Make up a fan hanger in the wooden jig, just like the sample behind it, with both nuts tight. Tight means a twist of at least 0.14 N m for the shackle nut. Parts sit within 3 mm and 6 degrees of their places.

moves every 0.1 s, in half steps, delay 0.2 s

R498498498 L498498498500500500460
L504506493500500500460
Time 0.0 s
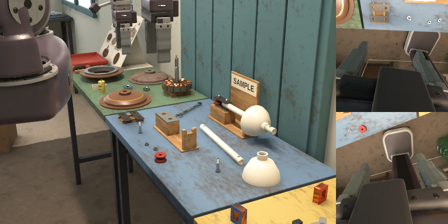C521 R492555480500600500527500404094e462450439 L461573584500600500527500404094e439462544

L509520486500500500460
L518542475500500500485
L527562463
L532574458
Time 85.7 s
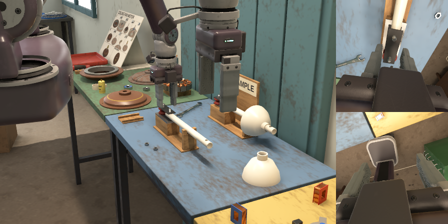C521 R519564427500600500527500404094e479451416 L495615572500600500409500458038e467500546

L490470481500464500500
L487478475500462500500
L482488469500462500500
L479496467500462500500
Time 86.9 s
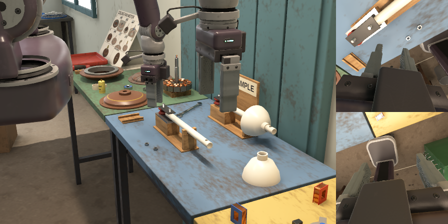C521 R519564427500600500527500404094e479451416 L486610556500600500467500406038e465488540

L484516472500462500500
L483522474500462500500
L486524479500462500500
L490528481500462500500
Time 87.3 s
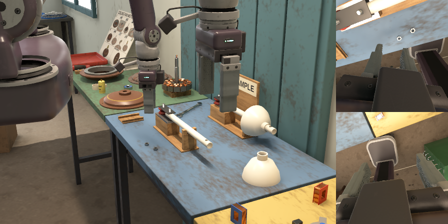C521 R519564427500600500527500404094e479451416 L482613550500600500494500400038e466488538

L493530484500462500500
L494532488500462500500
L494534490500464498500
L495532493500466498500
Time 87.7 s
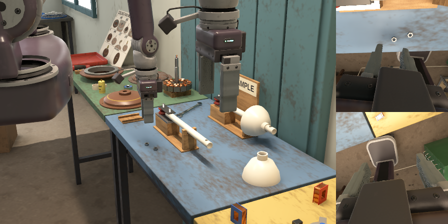C521 R519564427500600500527500404094e479451416 L481620546499600500523500403038e468493537

L495530495500466500500
L497526497500472500500
L495522495500478500500
L497516497500488498500
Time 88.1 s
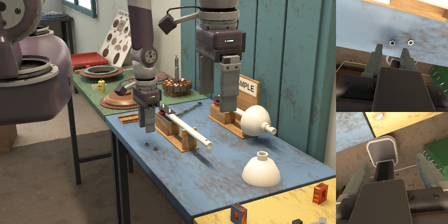C521 R519564427500600500527500404094e479451416 L480626546500600500544500410038e469500538

L497514497
L498510498
L498508498500500500500
hold
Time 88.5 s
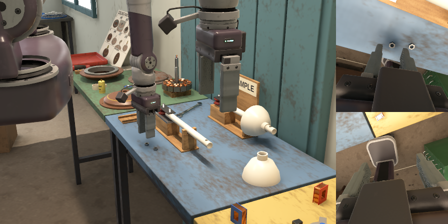C521 R519564427500600500527500404094e479451416 L479631545500600500553500415038e470504538

hold
hold
L498502500500500500484
L498510498
L498514498
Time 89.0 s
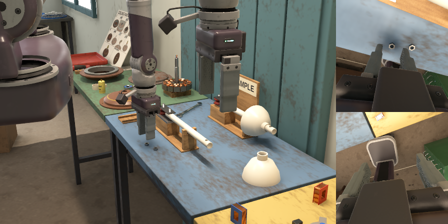C521 R519564427500600500527500404094e479451416 L479632545500600500553500415038e470505538

L499516496
L498518498
Re502500498 L498518498e495522495
L498516500e495520497
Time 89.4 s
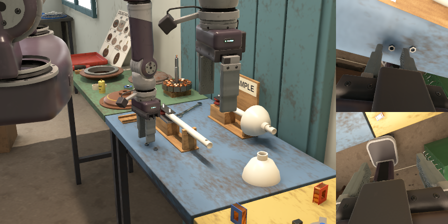C521 R519564427500600500527500404094e479451416 L479634545500600500553500415038e470508538

Re502502500 L498512500e495514495
hold
hold
hold
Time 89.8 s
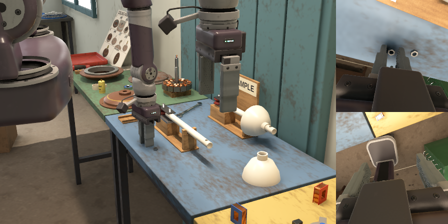C521 R519564427500600500527500404094e479451416 L479638545500600500553500415022e469512538

L498498498500500500478
hold
hold
hold
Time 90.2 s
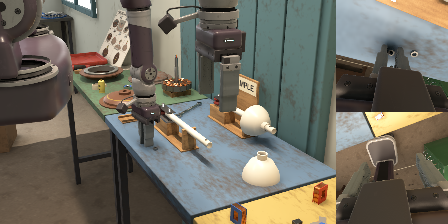C521 R519564427500600500527500404094e479451416 L479639545500600500553500415012e469513537

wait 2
L498488500
L498476500500498498500
L498460500500488500500
L498448500500478500500
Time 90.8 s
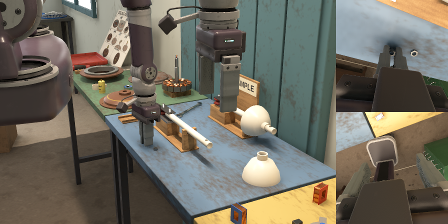C521 R519564427500600500527500404094e479451416 L479637545500600500553500415012e469512537

L498436498500470500500
L499428496500464500500
L502424500500460502500
L506426508500462502500
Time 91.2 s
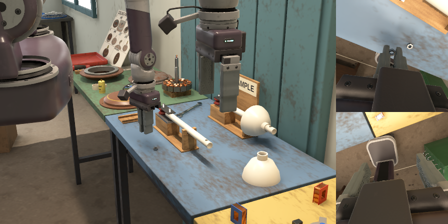C521 R519564427500600500527500404094e479451416 L479626545501600500567500426012e468502537

L516432520500462500500
L526442532500462500500
L537462545498460502500
L544480553500462502500
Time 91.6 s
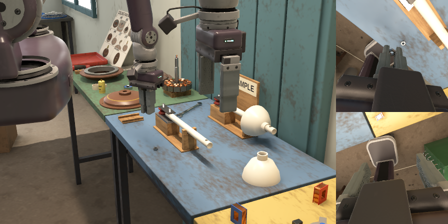C521 R519564427500600500527500404094e479451416 L482611547501600501585500448012e465488535

L547490558500462500500
L545494555500464498500
L540502550502466498500
L532510540502472498500
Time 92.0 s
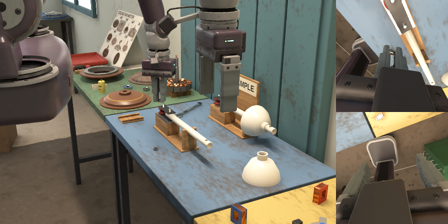C521 R519564427500600500527500404094e479451416 L491607559499600499596500474012e465488538

L521516523502484498500
L508518508
hold
L498502498500500500500
